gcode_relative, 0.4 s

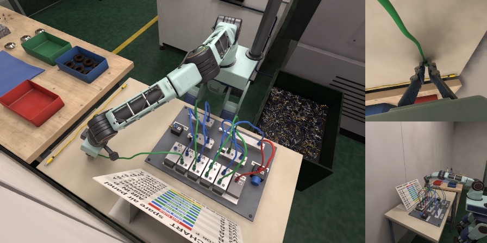R 694 -257 890, 6 -47 -88, 99 13 0, 11. Base. Camera 860 223 1651, -51 -25 -82, -49 87 4

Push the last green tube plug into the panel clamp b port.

G91 G1 X-5.4 Y4.1 Z45.9 A6.3 B0.5 C-0.4 S0.0
